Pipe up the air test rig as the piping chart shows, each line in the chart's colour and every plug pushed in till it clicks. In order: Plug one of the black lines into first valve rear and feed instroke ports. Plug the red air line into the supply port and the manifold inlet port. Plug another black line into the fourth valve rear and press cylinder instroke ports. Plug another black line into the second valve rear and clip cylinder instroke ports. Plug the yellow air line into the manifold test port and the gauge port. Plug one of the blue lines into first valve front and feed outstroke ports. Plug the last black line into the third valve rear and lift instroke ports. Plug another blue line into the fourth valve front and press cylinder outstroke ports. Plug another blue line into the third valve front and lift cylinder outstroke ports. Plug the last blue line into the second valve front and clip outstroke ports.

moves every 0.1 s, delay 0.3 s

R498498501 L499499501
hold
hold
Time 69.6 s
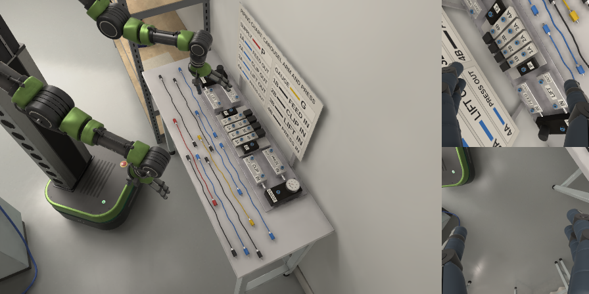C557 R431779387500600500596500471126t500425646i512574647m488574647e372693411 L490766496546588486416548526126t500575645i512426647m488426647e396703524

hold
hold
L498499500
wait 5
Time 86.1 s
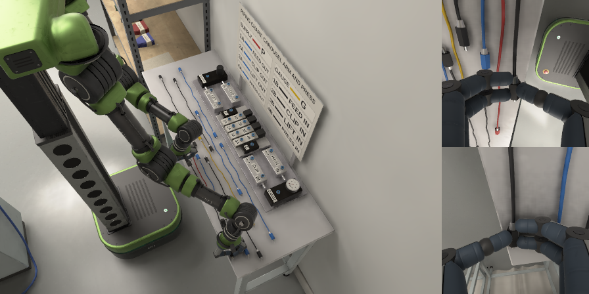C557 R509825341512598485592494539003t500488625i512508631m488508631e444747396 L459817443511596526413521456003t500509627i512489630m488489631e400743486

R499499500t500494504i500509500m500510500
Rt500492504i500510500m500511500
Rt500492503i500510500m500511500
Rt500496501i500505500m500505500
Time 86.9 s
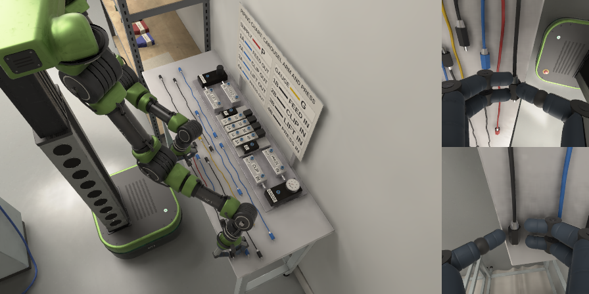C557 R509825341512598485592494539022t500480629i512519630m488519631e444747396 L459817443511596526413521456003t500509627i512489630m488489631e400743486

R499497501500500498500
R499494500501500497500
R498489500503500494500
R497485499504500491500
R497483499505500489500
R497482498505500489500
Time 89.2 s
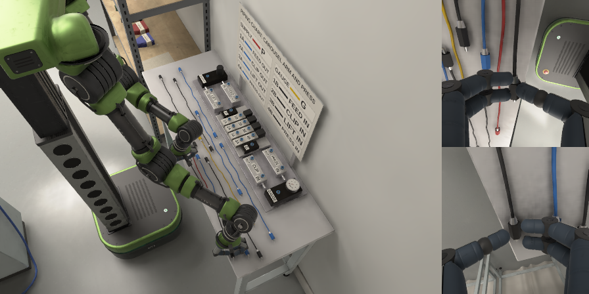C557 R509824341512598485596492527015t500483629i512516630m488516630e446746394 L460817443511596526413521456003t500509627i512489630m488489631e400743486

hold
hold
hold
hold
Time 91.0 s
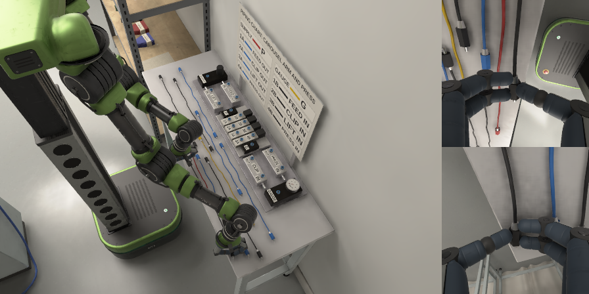C557 R509821342519597487595485527007t500488629i512512630m488512630e441748396 L460817443511596526413521456003t500509627i512489630m488489631e400743486

Ri500495498m500495498
Rt500505497i500494497
Rt500506497m500494497
hold
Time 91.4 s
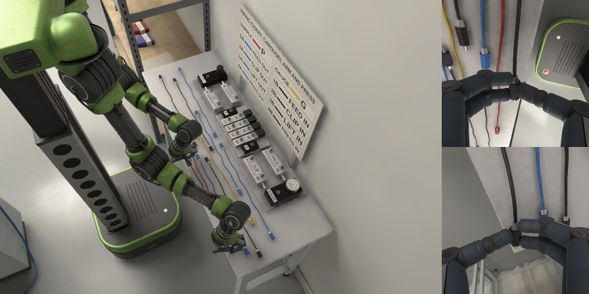C557 R509817343525596488594478527006t500489629i512512631m488512630e437749398 L459817443511596526413521456003t500509627i512489630m488489631e400743486

R498496503501500499500t500507496i500493496m500493496 L499497502500500498500
R498491506504499496500 L500492505500499496500
R499484515508498492500t500508496i500492496m500492496 L502485511499497490500
R499477528513497487500i500492495m500492495 L504476519499494484500
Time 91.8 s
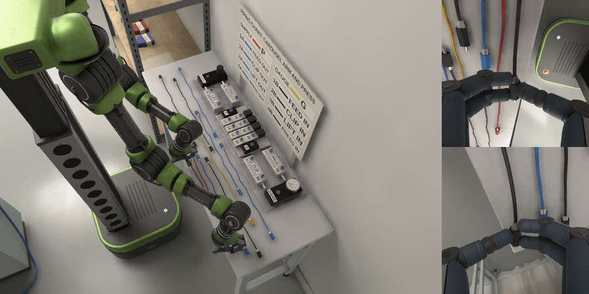C557 R509817343526596489594478526006t500489628i512512631m488511631e437749398 L459817443511596526413522456003t500509627i512489630m488489631e400743486

R499472542517497484500t500508496i500491495 L507471529498491479500
R498470555520497483500m500491495 L510470538497490477500t500489493i500511494
R499472564521498484500t500509495i500490494m500490494 L512472544496490476500t500488492i500512493m500513492
R500476570521499486500 L514475547496490477500t500486490i500514492m500514491
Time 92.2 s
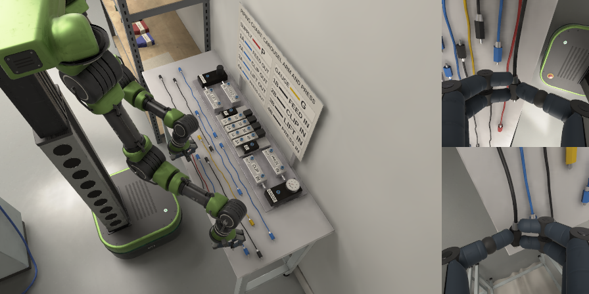C557 R509811350536593500590465525005t500489628i512512631m488511631e431751401 L461811448523594525419533451003t500509627i512489630m488489631e392748492

R501480573521499489500i500489494 L516478549496490478500t500485490m500515491
R502483574521500490500i500489493m500489493 L517481549496491480500
R501485575520501492500t500510495 L517483550496491480500
R501486576520501493500 L517485550495491481500
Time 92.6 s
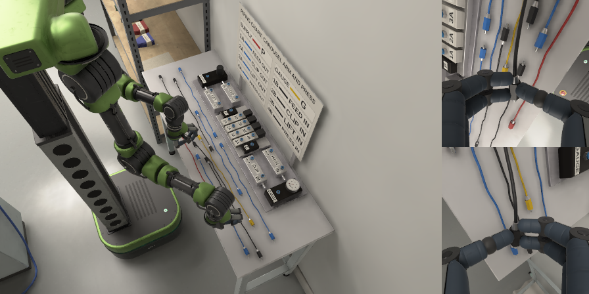C557 R510803372551584521583446517005t500490628i512511631m488511631e422753407 L466802462543587525436549441003t500509626i512489630m488489631e380752503

R501486576520502494500t500511494i500488492m500488492 L517486551495491481500
R501487576520502495500 L517487551495492482500
R501489576520503496500t500511493i500487491 L518488551495492482500
R501490577520503496500t500512493i500486491m500487491 L519489551494492483500
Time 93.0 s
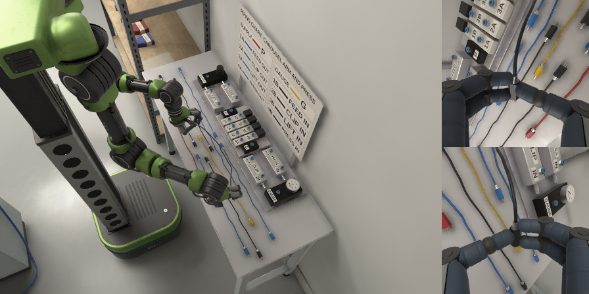C557 R511798396558573537578437503004t500490628i512511631m488511631e414754412 L473797478558578525453557432003t500509626i512489630m488488631e370754509

R502491577520504497500 L519490551494491483500
R502491577520505498500 L519491551493491483500
R502492577520505499500t500514491m500486492 L520492551493491482500
R502492577520506499500 L520493551493491482500
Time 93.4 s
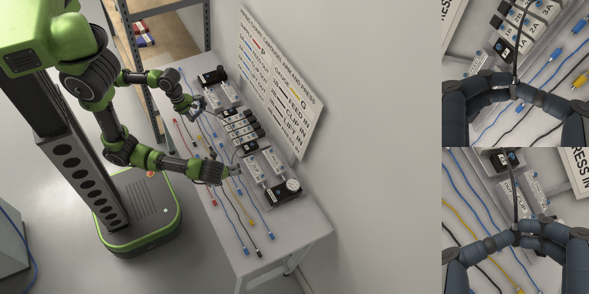C557 R512794420562562549575435487004t500490627i512511631m488511631e407754414 L479793494569568526470559425003t500509626i512489630m488488631e362754512

R502493577521507500500t500515490i500485491m500485491 L521493551492490482500
R502494577522508500500 L521494551492490483500
R503495576523509501500 L523495552491489482500
R504496577524511501500 L524496552490488481500
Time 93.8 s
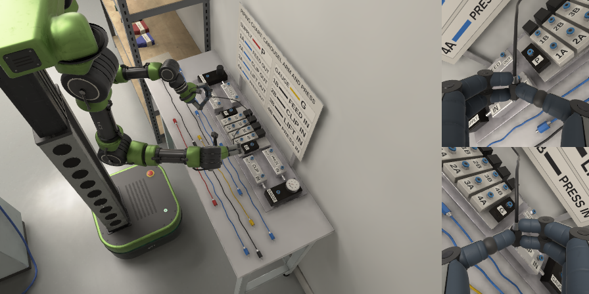C557 R513791445566550556573439468003t500491627i512512631m488512631e403754413 L487791511578556528489556418003t500509626i512489630m488488631e359754512

R505497576525513502500 L525497551489487480500
R507499575526515502500 L525498550489486479500
R508500570527516502500 L526499548488485479500
R510502564528518502500 L525502544488484478500
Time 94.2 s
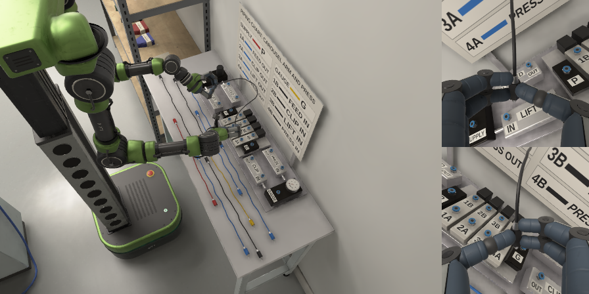C557 R515789470572536559568450446003t500491626i512512631m488512631e402753410 L495790527584543533510546412003t500509626i512489630m488488631e361754511

R511504554527519501500 L524503538488483479500
R511506544526520501500 L522505531488483480500
R511506532522518501500 L518505523490485483500
R508507521517515501500 L512505516492488487500
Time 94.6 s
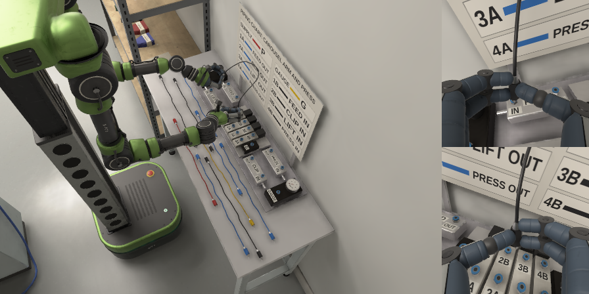C557 R518789491583520553556472422003t500492626i512512632m488512631e407754410 L504789542586528542534529411003t500509626i512489630m488488631e367754513

R506506511510510501500 L507503510495492491500
hold
R500501501502502500500
hold
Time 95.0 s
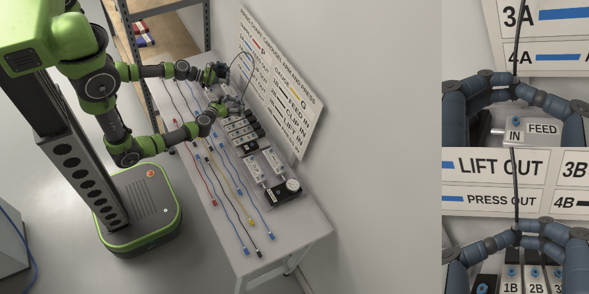C557 R522790500591511541542490410003t500492626i512512632m488512631e413754413 L509791549583519552550513415003t500509626i512489630m488488631e373754514

hold
hold
hold
hold
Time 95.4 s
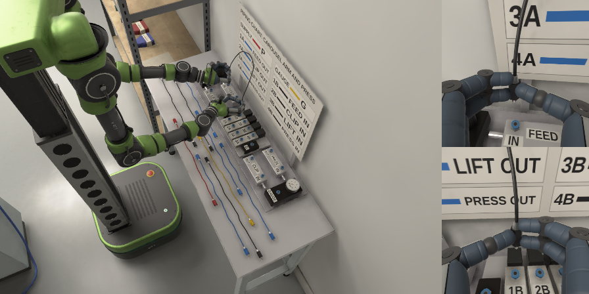C557 R522791500591510539540491409003t500492626i512512632m488512631e413754413 L509791549583517553552512415003t500509626i512489630m488488631e373754514

hold
R499507500501500499500 L499507499501500498500
R499515501501500498500 L498515499501499496500
R499525502501500497500 L498525499502499494500
R499530502501500497500 L497530500502499493500
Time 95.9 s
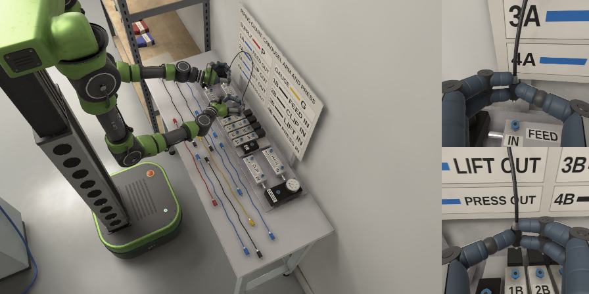C557 R522791500591510539540492409003t500492626i512512632m488512631e413754413 L509791549583517553552512415003t500509626i512489630m488488631e374754514

R499531500 L497530501502499495500
R499528499 L497527501
R499522499 L498522501
R499518499 L499518500
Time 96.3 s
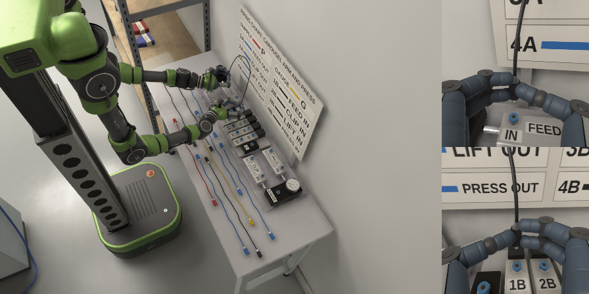C557 R522800501592507539540492409003t500492626i512512632m488512631e417754416 L509800549584511554553510416003t500509626i512489630m488488631e378753515

R499515499 L499516499
R498514499 L499513500
R499512499 L498512500
R499512499 L498512500
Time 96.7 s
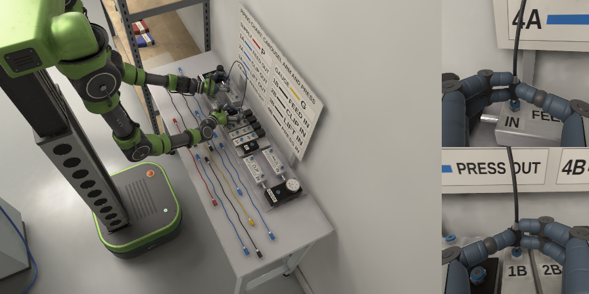C557 R522807500592506539540492409003t500492626i512512632m488512631e421753419 L509806549583509555554510416003t500509627i512489630m488488631e382752516

hold
hold
hold
hold
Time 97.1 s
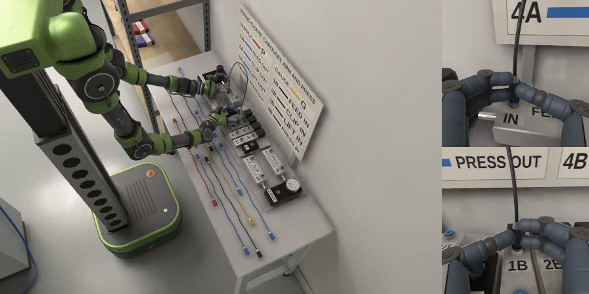C557 R522809500592506539540492409003t500492626i512512632m488512632e423753420 L509808549583509555554510416003t500509627i512489631m488488631e385751517

hold
R499502499 L498502500
R499499500 L499499499
R499498500 L499498499
hold
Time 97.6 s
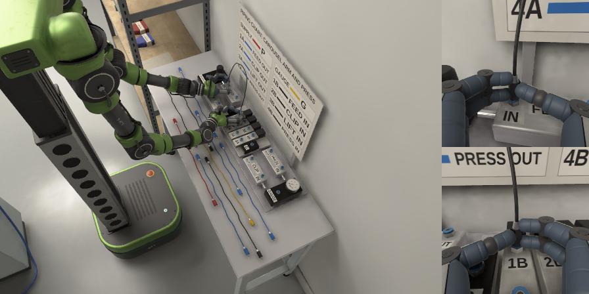C557 R522809500592506539540492409003t500492626i512512632m488512631e423753420 L509809549583509555554510416003t500509627i512489631m488488631e385752517

hold
hold
hold
hold
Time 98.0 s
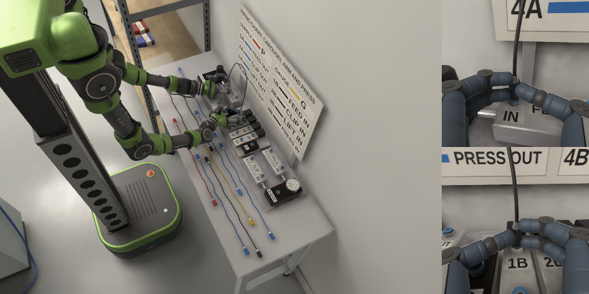C557 R522809500592507539540491409003t500492626i512512632m488512632e422753420 L509809549583510555554510416003t500509627i512489631m488488632e384752517

R499498500500500499500t500512492i500486491m500486491 Lt500487491i500513492m500514491
R499499500t500503497i500494495m500494495 Lt500496497i500505496m500506495
Rt500493502i500503498m500503498 L500499499t500507501i500496499m500497498
Rt500489503i500506499m500506499 Lt500511503i500492500m500493499
Rt500488504i500507499m500507499 L500499499t500512503i500492500m500493499
Rt500491503m500506500 Lm500494500
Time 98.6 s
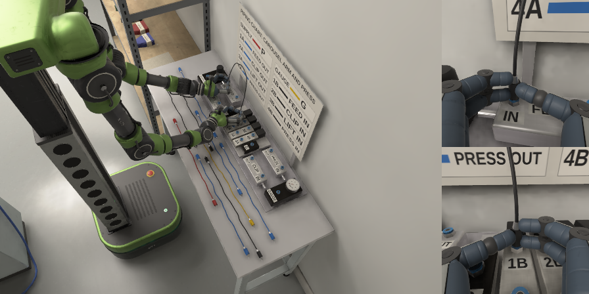C557 R522809500592506539540491409005t500491626i512513631m488513631e422753420 L509809549583510555554510416004t500509626i512488630m488488631e384752517

Rt500497501i500502500m500502500 Lt500503501i500498500m500498500
hold
Rt500501500 Lt500499500
hold
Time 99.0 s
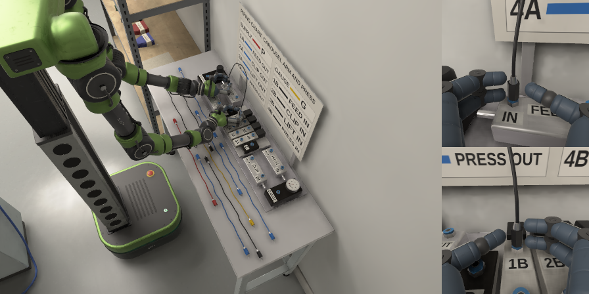C557 R522809501592506539540491409022t500479630i512519630m488519630e422753420 L509809549583510555554510416022t500521630i512481630m488481630e384752517

hold
R499499499 L499499500
R497496498 L497496498
R493492497 L494492496
R487487495 L488488493
R481484492 L483485489
R479485490 L480484488
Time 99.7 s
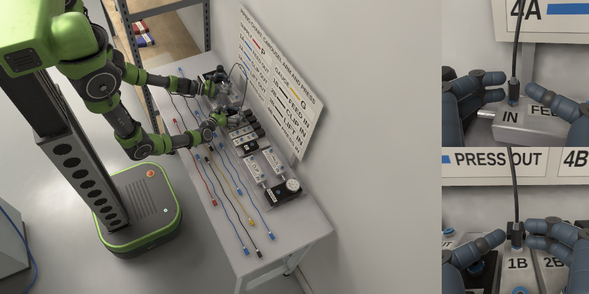C557 R521808500592506539540491409021t500480630i512519630m488519630e421753419 L508808548583510555554510416022t500520629i512481630m488481630e382752516

R480487491 L481487489
R486491494 L486491492
R492495497 L492495495
hold
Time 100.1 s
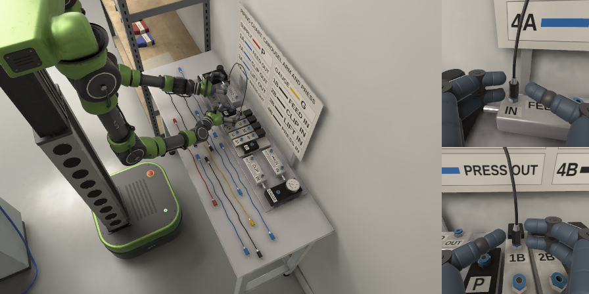C557 R516804497592507539540491409021t500480630i512519630m488519630e413754413 L503803545583510555554510416022t500520629i512481630m488481630e373754514

hold
hold
hold
hold
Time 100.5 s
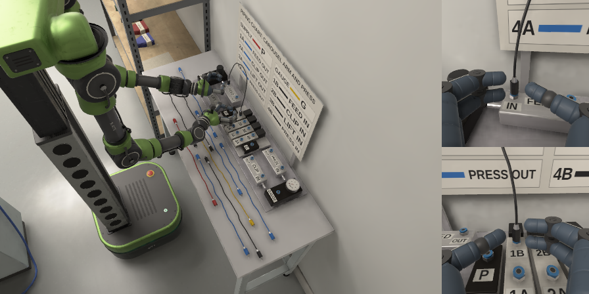C557 R514803497592507539540491409021t500480630i512519630m488519630e411754412 L501802544583510555554510416022t500520629i512481630m488481630e371754513

hold
hold
R499500499
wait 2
R499497499 L499497500
R499490499e500491500 L499490500e501491500
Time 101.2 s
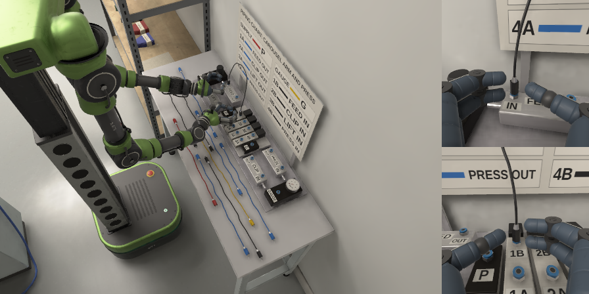C557 R514803497592506539540491409021t500480630i512519630m488519630e411754412 L501802544583510555554510416022t500520629i512481630m488481630e371754513

R499481500e501482500 L499481500e501482500
R499473500e501474501 L499473499e501474500
R499471500e501471501 L499471499e502471500
R499475499e501473501 L499474499e502473500
R499483499e501482501 L499483500e502481500
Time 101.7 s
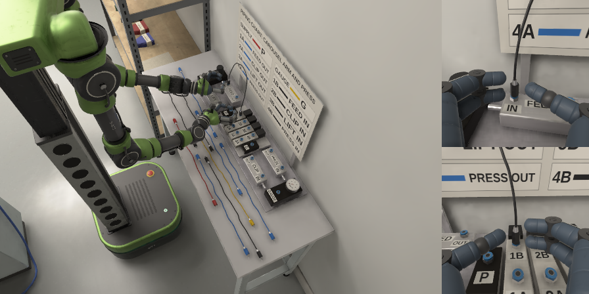C557 R514799497592506539540491409021t500480630i512519630m488519630e411750412 L501799544583510555554510416022t500520629i512481630m488481630e370750513

hold
hold
R500498500
hold
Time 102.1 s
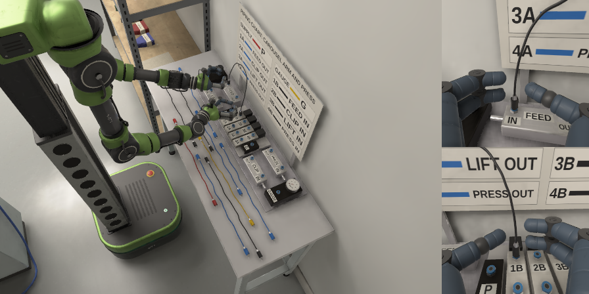C557 R514792497592506539540491409021t500480630i512519630m488519630e411743412 L501791544583510555554510416022t500520629i512481630m488481630e371743513

hold
R498498499497498501500 L498499499501500500500
R496498497494495502500 L496499498502501501500
R494497495489492504500 L493498496504503501500
R493497492484489505500 L491498495505504502500
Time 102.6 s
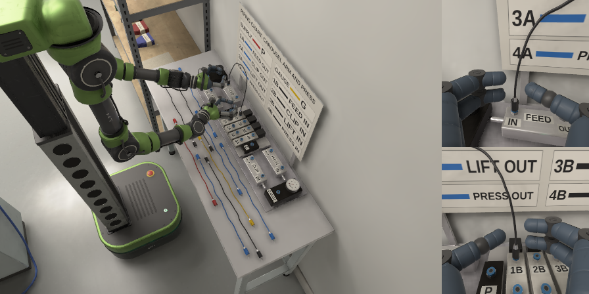C557 R514791497592506539540491409021t500480630i512519630m488519630e411743412 L501791544583510555554510416022t500520629i512481630m488481630e371743513

R491496489480487506500 L488497494506505504500
R490497485476485507500 L485497492508506505500
R489499478473483508500 L480499489510508507500
R488500471472482509500 L476500486512509507500
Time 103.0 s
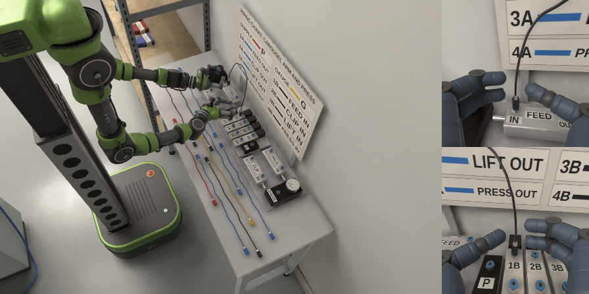C557 R512791496587515547549482414021t500480630i512519630m488519630e407743409 L499791543585509552551514415022t500520629i512481630m488481630e368743513

R487502460471481509500 L471501482513509510500
R485503452471480508500 L467502478515510511500
R485505442471480508500 L462504474516510514500
R484507435471480508500 L459506471517511516500
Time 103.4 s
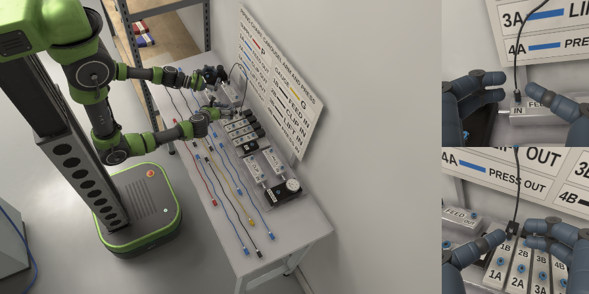C557 R508790489575536555566465433021t500480630i512518630m488519630e403742408 L493791539588510546542527413022t500520629i512481630m488481630e360743511

R485508429472481507500 L457508468517510518500
R486510426473482506500 L457509467516510519500
R487511425475484505500 L457511467515509521500
R487512424476485505500 L458512467514508523500
